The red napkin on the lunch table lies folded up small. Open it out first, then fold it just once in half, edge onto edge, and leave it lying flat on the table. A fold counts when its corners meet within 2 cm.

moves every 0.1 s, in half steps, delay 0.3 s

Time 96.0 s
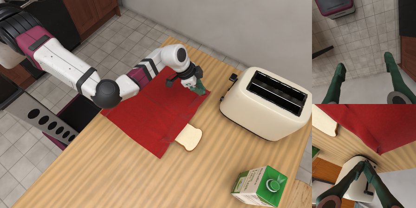C563 R543657342555582484518508598000e464611314 L391665515500600500419500558100e359629466

R426530443488508534540
R429532441490510536540
R431530442490512536540
R432526444492510536540
R432520447495510536533
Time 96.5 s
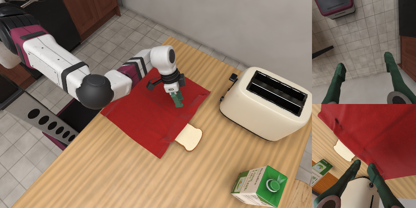C563 R521663331528591469516527595024e462595307 L391665515500600500419500558100e359629466

R431516449498510534500
R432514454501510534500
R434512457507510535500
R441510459513512530500
R452508464518514527500
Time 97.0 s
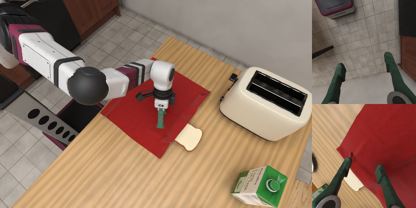C563 R503670316495593463514537592069e461587306 L391665515500600500419500558100e359629466

R469506469523516517500
R487504473528516507500
R512500473528514494500
R532498473525514483500
R544494469520512477500
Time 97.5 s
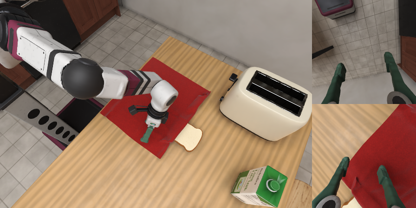C563 R489673305468592479517527595075e460581307 L391665515500600500419500558100e359629466

R547490469515508473500
R531492481508504481500
R511496494
R502500499
hold
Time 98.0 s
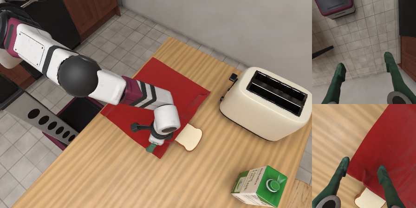C563 R497672297482598504530502595075e460579307 L391665515500600500419500558100e359629466

hold
R496500498497486502465
R495500496492472503500
R499500498492466503500
R500498497492466503500
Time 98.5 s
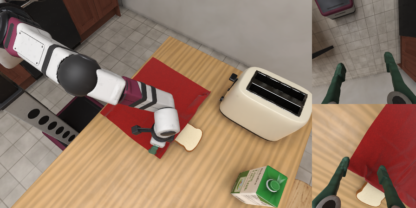C563 R498672296485599505530500595075e460578307 L391665515500600500419500558100e359629466

R500500497492468503500
R501500494491468504500
R502500496491466504500
R502498496492466503500
R501498494491468504500
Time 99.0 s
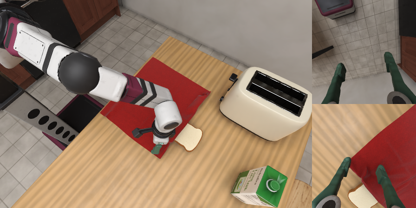C563 R498672295482598493501508600063e460578307 L391665515500600500419500558100e359629466

R502498493491468504500
R502500493492468506500
R500500490490468507500
R500500490489468506500
R498498491489468506500
